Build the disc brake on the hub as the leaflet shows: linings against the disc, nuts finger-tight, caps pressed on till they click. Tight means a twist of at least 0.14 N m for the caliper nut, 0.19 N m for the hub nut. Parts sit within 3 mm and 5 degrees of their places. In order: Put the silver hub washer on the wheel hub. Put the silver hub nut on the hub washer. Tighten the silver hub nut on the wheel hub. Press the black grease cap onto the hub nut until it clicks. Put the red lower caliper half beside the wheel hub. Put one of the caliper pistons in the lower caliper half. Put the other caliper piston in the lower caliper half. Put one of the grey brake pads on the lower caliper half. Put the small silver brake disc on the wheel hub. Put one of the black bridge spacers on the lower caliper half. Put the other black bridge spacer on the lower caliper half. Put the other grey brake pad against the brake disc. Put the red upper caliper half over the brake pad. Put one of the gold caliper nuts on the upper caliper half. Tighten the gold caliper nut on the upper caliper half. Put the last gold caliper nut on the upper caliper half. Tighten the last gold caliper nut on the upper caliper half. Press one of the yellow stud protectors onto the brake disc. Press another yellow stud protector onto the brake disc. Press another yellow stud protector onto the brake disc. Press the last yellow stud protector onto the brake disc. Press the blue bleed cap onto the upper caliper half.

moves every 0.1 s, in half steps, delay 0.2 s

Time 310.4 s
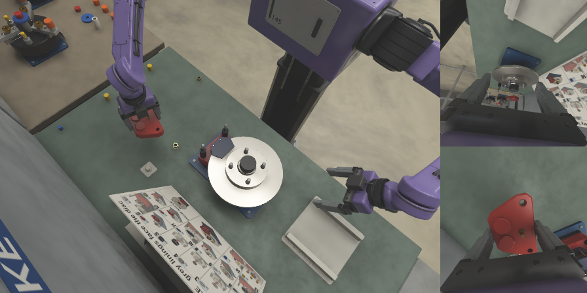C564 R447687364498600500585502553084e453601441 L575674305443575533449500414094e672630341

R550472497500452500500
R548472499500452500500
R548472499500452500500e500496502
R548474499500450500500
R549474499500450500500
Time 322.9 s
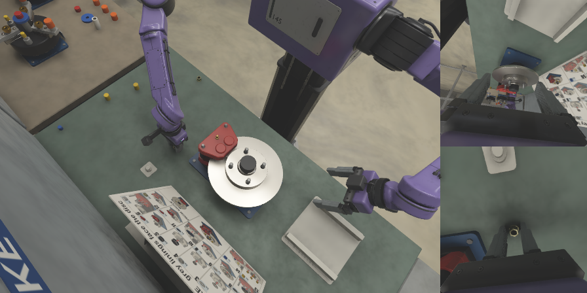C564 R467720356500600499426501568030e458628431 L575674305443575533449499414094e672630341

R500500502500500500494
hold
R500500500500500500494
hold
hold
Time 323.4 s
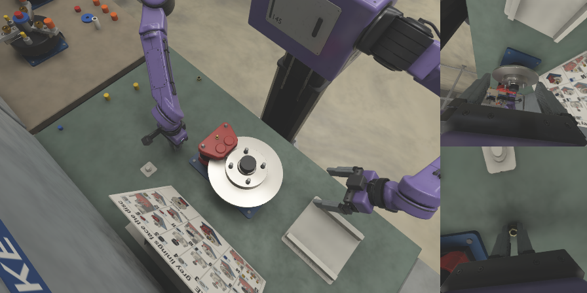C564 R467720356500600498426502568017e458628432 L575674305443575533449499414094e672630341

hold
R498494502500500500494
R498488502e497500505
R500478500e494494507
R500468500e494488507
R502456500500496500500e492478508
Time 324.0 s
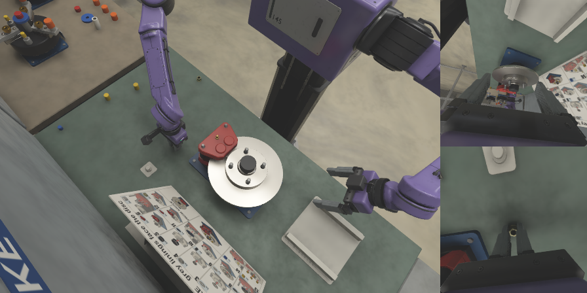C564 R467718356501600498426502568016e458628432 L575674305443575533449499414094e672630341

R504448501500490500500e491474510
R506446499500482500500e492474508
R506446499502472500500e492476506
R509448496502464500500
R510450494502456500500
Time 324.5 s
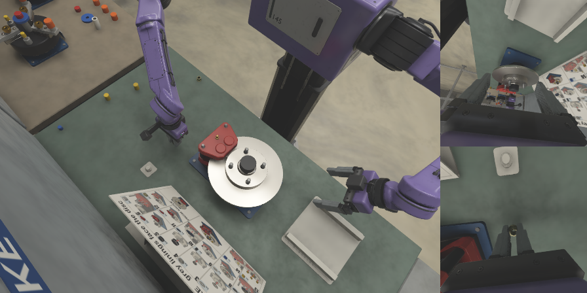C564 R468708356500600498421502561016e456623434 L575674305443575533449499414094e672630341

R510450490500452500500
R510452490500452500500
R512452492500452500500
R514452493500450500500e500488500
R512450492500450500500
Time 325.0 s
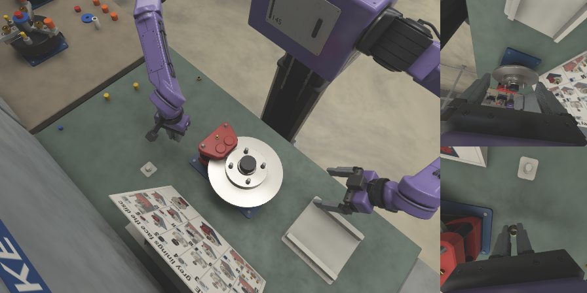C564 R470698354501600498405501532016e455619434 L575674305443575533449499414094e672631341

R510450492500450500500
R510452492500452500500
R512454491500450500500
R519458488500450500500e504492491
R526464483500450500500e507496485
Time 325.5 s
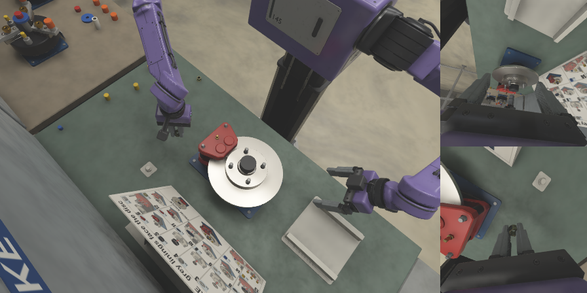C564 R473688352501600498400501496016e455615434 L575674305443575533449499414094e672630341

R537474480500452500500e511500478
R544482477500452500500e515502471
R549486474500452500500e518504467
R551488473500452500500
R552490471500452500500
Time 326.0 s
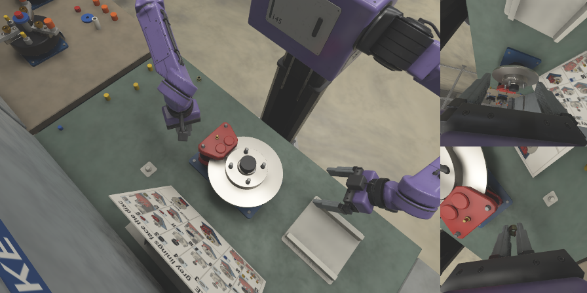C564 R481682348501600499408501461016e457615429 L575674305443575533449499414094e672630341

R551492473500454500500
R545496473500458500500
R538502478500466500500
R528508484500476500500
R519512488
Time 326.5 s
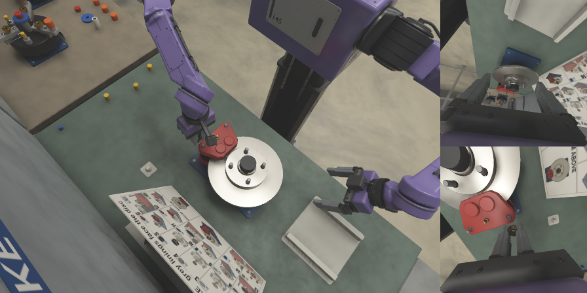C564 R491681342502600500425501434016e462616421 L576674305443575533449499414094e672630341

R510510492498494500500
R505508495
hold
R502502500500500500500
hold
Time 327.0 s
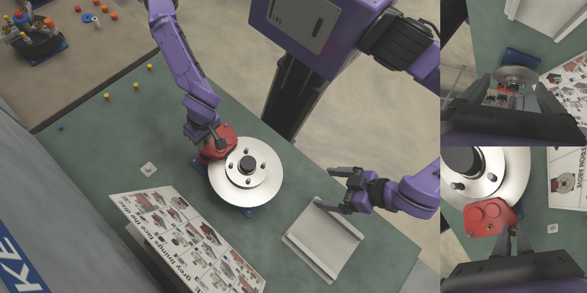C564 R494683341502600499429501430016e463617420 L575674305443575533449499414094e672630341

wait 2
R500502500
hold
R502504500e502510500
R502504500
R502506502
R502506502
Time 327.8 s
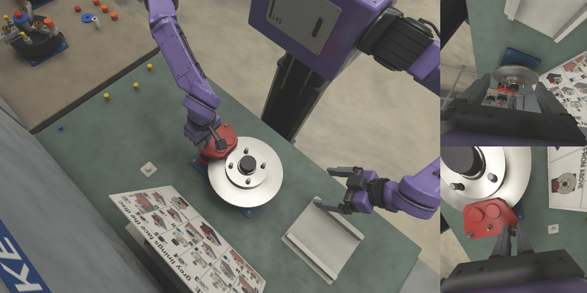C564 R494683341502600500429501430016e463618419 L576674305443575533449499414094e672630341

R502508502
R500508500
R500508500
R500506500
R500506500
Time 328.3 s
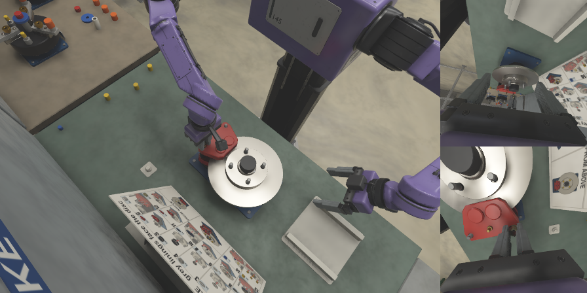C564 R494685341502600500429501430016e463619419 L575674305443575533449499414094e672630341

R502506500
R502508500
hold
hold
hold
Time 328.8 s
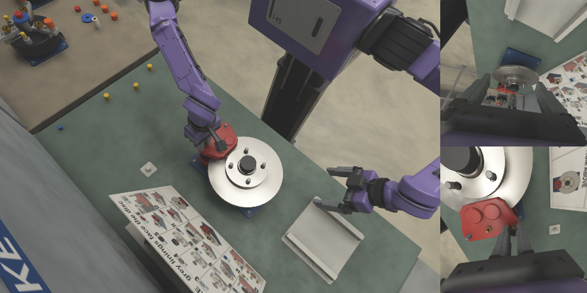C564 R494686341501600500429501430016e463619419 L575674305443575533449499414094e672630341

hold
R502506500500502498500
R502506500500520498500
R502506500500544498500
R502506500500574500500e501490496
R504506501500600498500e501486496
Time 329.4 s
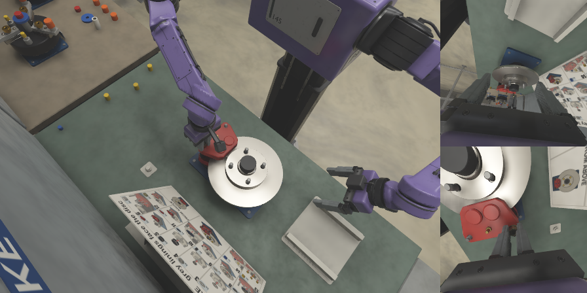C564 R494686341501600500422501437016e463618419 L576674306443575533449499414094e672630341

R504506501500618498500e501480496
R504506501500624498500e503476495
R502506500500626500500e503474495
R502506500500628500500e503474495
R502506500500628500500e503472495
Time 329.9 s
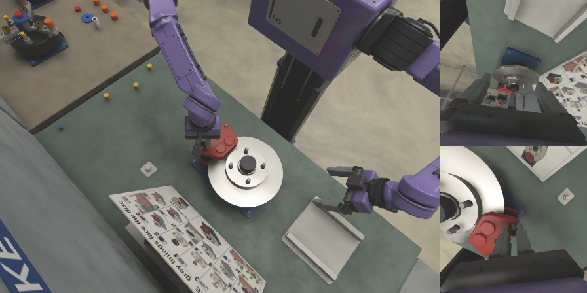C564 R493686341501600499401501511016e464614418 L575674306443575533449499414094e672630341

R502506500500628500500e506472493
R502506500500628500500e506470493
R502506500500628500500e506470493
R502506500498628500500e508470492
R502506500498628500500e508470492
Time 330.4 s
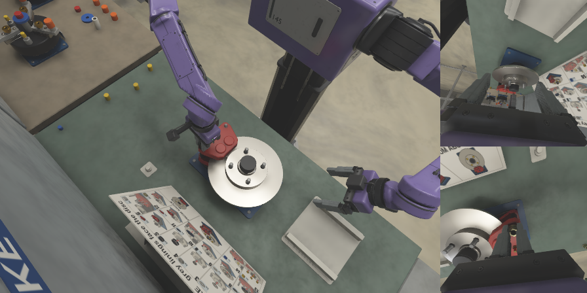C564 R492686342499600498448501586016e465607417 L575674306443575533449499414094e672630341

R502506500500626500500e510468490
R502506500500626498500e512468491
R502506500500628498500e515466489
R502506500500628500500e517466489
R502506500500628500500e517466489
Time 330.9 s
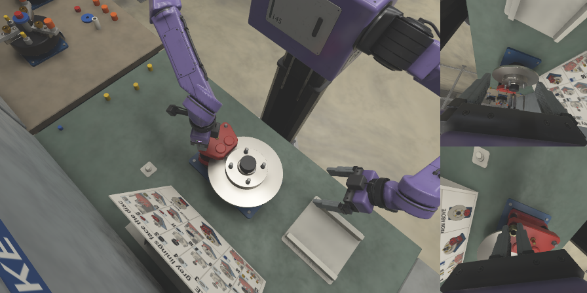C564 R492686343498600499536502593016e467600415 L575674306443575533449499414094e672630341

R502506500500628500500e519468488
R502506500500628498500e522466486
R502506500500628498500e524466487
R502506500500628500500e526466485
R502506500500628500500
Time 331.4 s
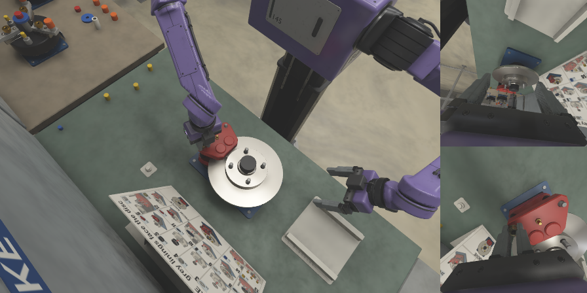C564 R493686343498600501596502528016e471593413 L575674306443575533449499414094e672630341

R502506500500628500500
R502506500500626498500e534466485
R504506501500626500500e534470485
R504506501500628500500
R504506501500628500500
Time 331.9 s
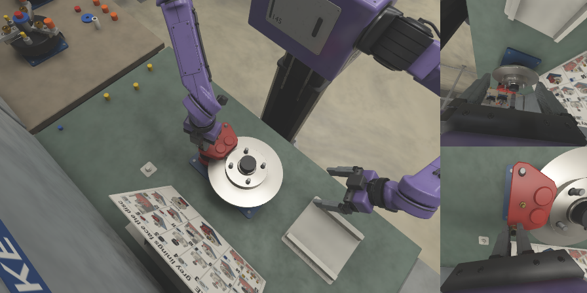C564 R494686343499600502581502442016e478585410 L576674306443575533449499414094e672630341

R504506501500628500500
R504506501500628500500e543474483
R504506501500628500500
R504506501498628500500
R504506501498624500500
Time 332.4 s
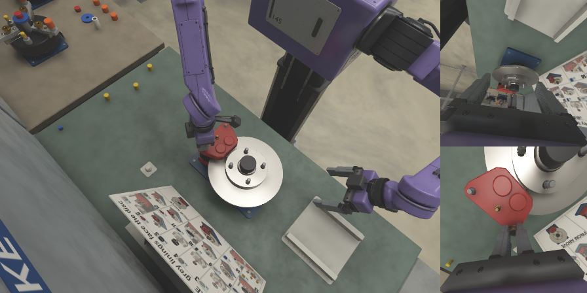C564 R495686342501600502503502400016e486579407 L575674306443575533449499414094e672630341

R504506501500606500500e540486487
R504506499500584500500
R502506498500554500500
hold
hold
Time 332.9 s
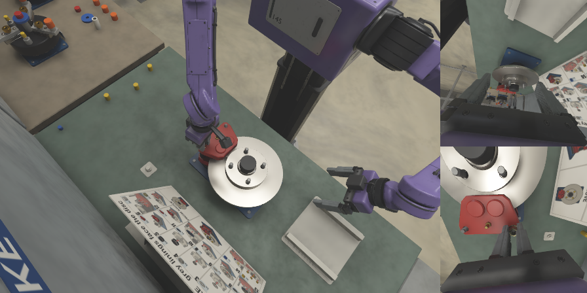C564 R494686341502600500438501422016e494576404 L575674306443575533449499414094e672630341

hold
hold
R504502499500500500514
R504500499500496500513
R502500498500480500500
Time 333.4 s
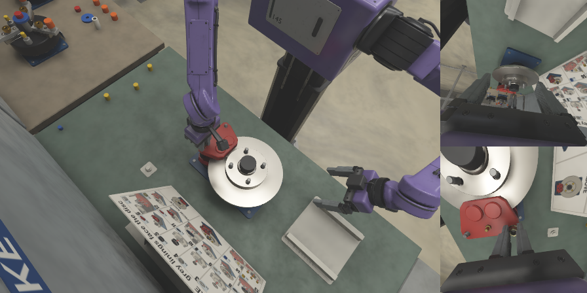C564 R494686341502600500434501425028e495575404 L575674306443575533449499414094e672630341

R500498500500456500500
R500498502500424500500
R500498502500398500500e456516514
R500500502500380500500
R500500502500374500500
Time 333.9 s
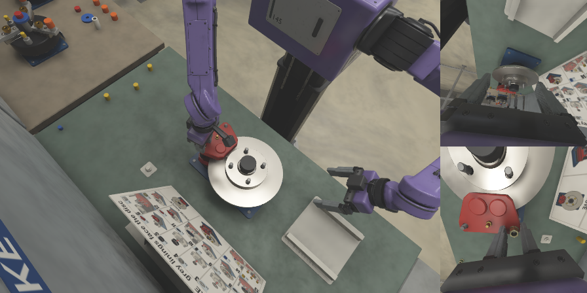C564 R495686341501600501466501406029e491577405 L576674306443575533449499414094e672630341

R498500500500372500500
R500500500500372500500e451532517
R500500500500372500500e451536517
R498500500500372500500e453538518
R498500500500372500500e460536515
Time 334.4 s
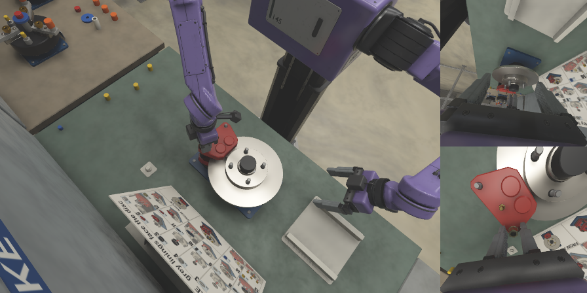C564 R495686343500600502554501416029e481582409 L576674305443575533449499414094e672630341

R498500500500372500500e464536514
R500500500500370500500e466538515
R500500500500370500500e468538513
R500500500500370500500e470538514
R498500500500372500500e475538513
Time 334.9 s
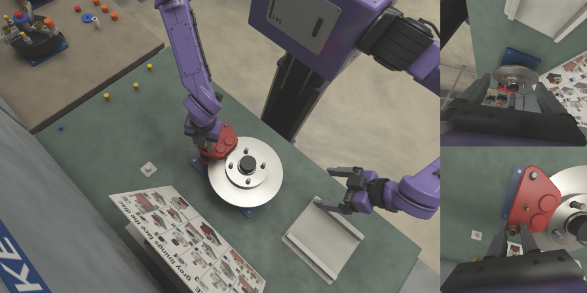C564 R494686343499600501600501494029e473590412 L576674305443575533449499414094e672630341

R500500500500372500500e477538511
R500500500500372500500e479538512
R500500500500372500500e481538512
R500502500500372500500e483536511
R500502500500372500500e485536511
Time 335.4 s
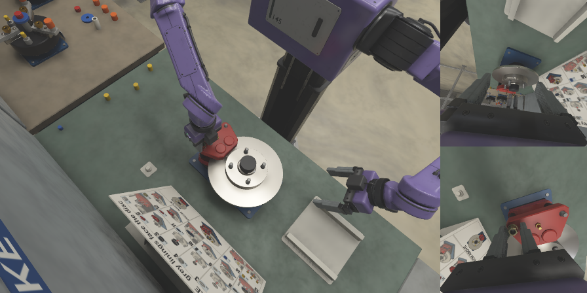C564 R493686343499600500564501577029e468598414 L576674305443575533449499414094e672630341

R498500500500370502500e485534511
R500502502498370500500e486536509
R500500502498370500500e488534509
R500500502500372500500e490534508
R500500500500372500500e492532506
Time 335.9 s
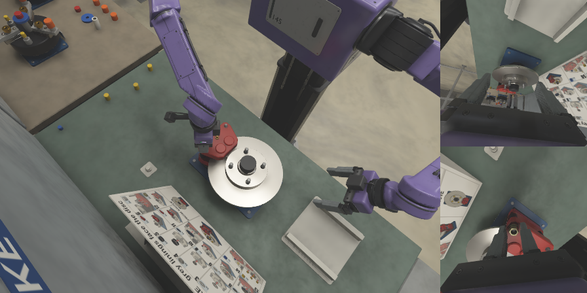C564 R492686342499600498476501597029e465606417 L576674305443575533449499414094e672630341

R500500500500372500500e492532506
R500500500500374500500e496532507
R500500500500392500500e496526507
R500500500500414500500e499520506
R500500500498448500500
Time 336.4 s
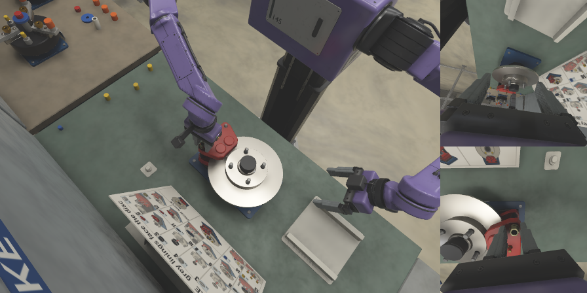C564 R493686341501600499409501541029e464612418 L576674305443575533449499414094e672630341

hold
hold
R500500500500498500494
hold
R500500500500500500494
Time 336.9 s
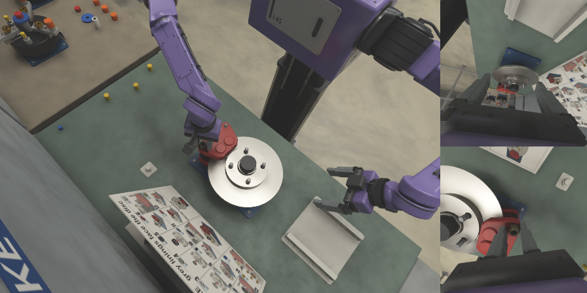C564 R493686341501600498402502519025e464614418 L575674305443575533449499414094e672630341

hold
R500500500500500500494
hold
R502500500500504500500
R502500500500520500500
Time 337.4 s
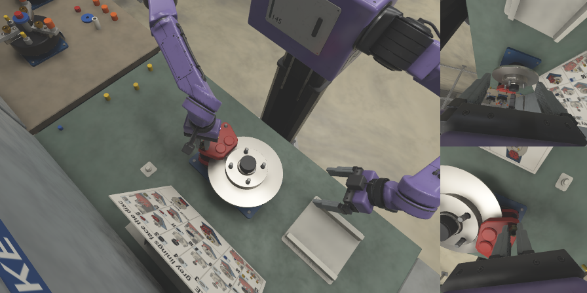C564 R493686341501600498402501519017e464614418 L575674305443575533449499414094e672630341

R502500500500542500494
R504500501500570500500e503484497
R504500501500596500500e503480497
R504500501500612500500e503476495
R504500501500618500500e506472493
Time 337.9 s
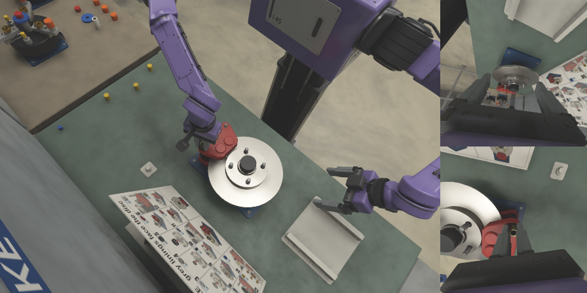C564 R493686341500600498414501551016e464611418 L575674305443575533449499414094e672630341

R504500501500620500500e508470492
R504500501500620498500e508470492
R504500501500622498500e508468492
R504500501500622500500e510468492
R504500499500622500500e512468491
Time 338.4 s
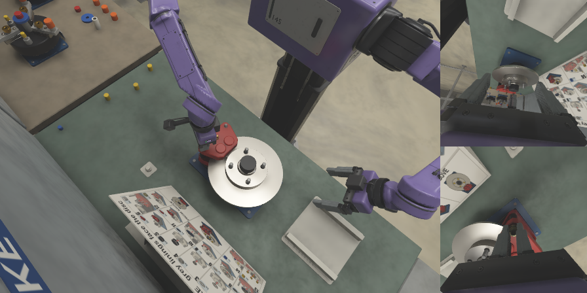C564 R492686342499600498483501599016e465605416 L575674305443575533449499414094e672630341

R504500499500620500500e512468491
R504500499500620500500e514466491
R504500499500620500500e516466491
R504500499498622500500e517464489
R504500501498622500500e519464490
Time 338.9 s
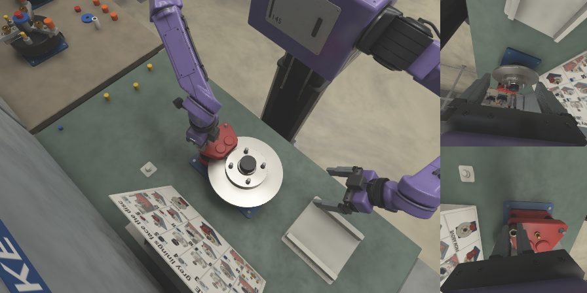C564 R492686343498600500564501577016e468598414 L575674306443575533449499414094e672630341

R504500501500622500500e521464488
R504500501500622500500e523464489
R504500501500622500500e525464487
R504500501500620500500e527464488
R504500501500620500500e530466486
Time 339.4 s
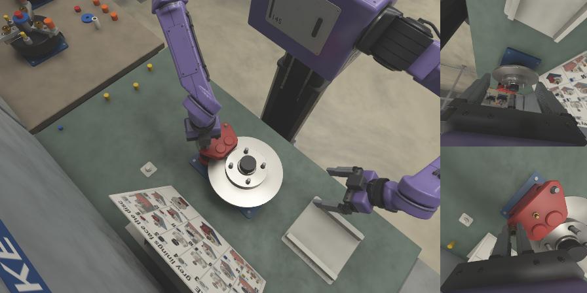C564 R494686343498600501600502499016e472591412 L575674305443575533449499414094e672630341

R502502500500620500500e532466487
R502502500500622500500e534466485
R502500500500622500500e538466486
R502500500500622500500e538468486
R504500501500620500500e540468485
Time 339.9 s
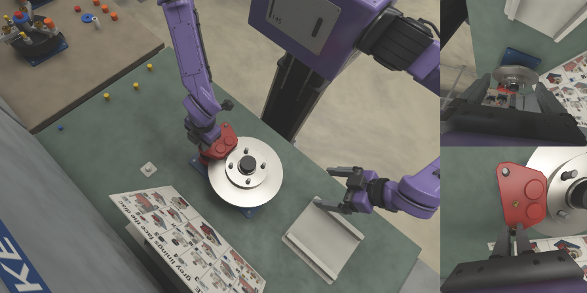C564 R495686343500600502564502423016e479584409 L575674305443575533449499414094e672630341

R504500501500620500500e542470485
R504500501500620500500e544472486
R504500501500622500500e546474486
R504500501500618500500e546478486
R504500501500602500500e542482487
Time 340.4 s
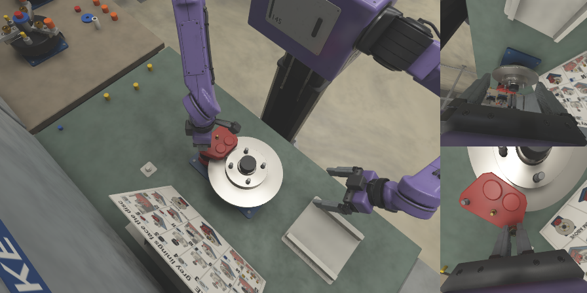C564 R495687342502600501482501402016e488578406 L575674305443575533449499414094e672630341

R504500501500580500500e533486491
R504500501500548500500
R504500501500524500500
hold
hold
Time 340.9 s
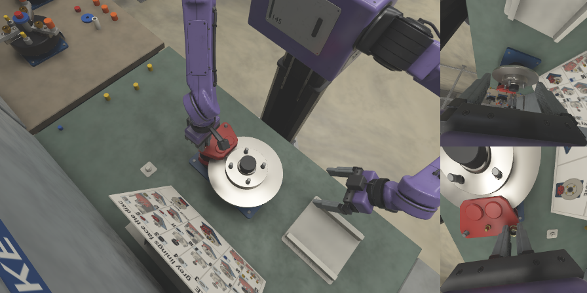C564 R494687341502600500435501424016e494576404 L575674305443575533449499414094e672630341

hold
R504500501500500500514
R504500501500498500513
hold
hold
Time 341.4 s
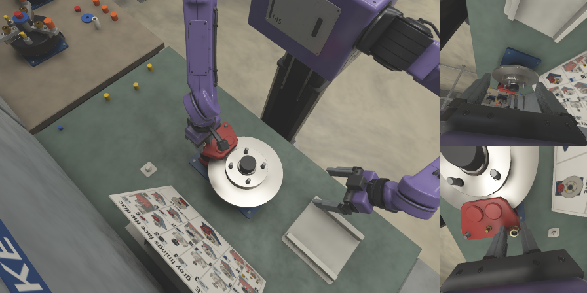C564 R495687341502600500434501425029e494576404 L576674305443575533449499414094e672630341

R498500502500496500500
R498500502500480500500
R500500500500456500500
R500500500500424500500
R500500500500398500500e458518513
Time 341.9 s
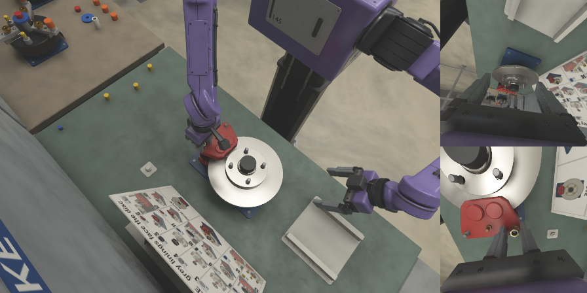C564 R495687341502600500442501418029e493576404 L576674305443575533449499414094e672630341

R498500500500380500500e449522517
R500500500500374500500e449526517
R500500500500372500500e451528517
R500500500500372500500e453530516
R500500500500372500500e455532516
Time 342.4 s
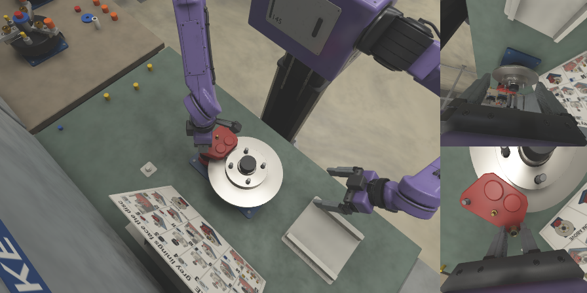C564 R495687342501600502520501402029e484581407 L575674305443575533449499414094e672630341

R500500500500372500500e460534515
R500500500500372500500e461536516
R498498500500370500500e464536514
R498498500500370500500e466538515
R500500500500372500500e470538514
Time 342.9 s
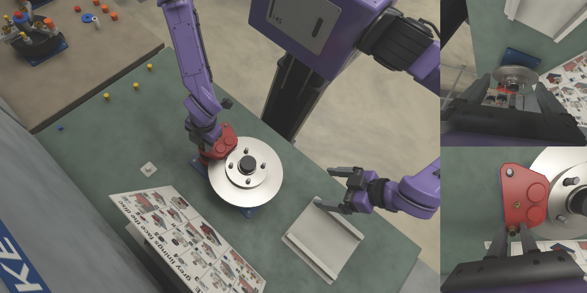C564 R495687343499600502591501458029e475588411 L575674305443575533449499414094e672630341

R500500500500372500500e473538512
R500500500500372500500e475538513
R500500500500372500500e476538513
R500502502500372500500e479538512
R500502502500372500500e481536510
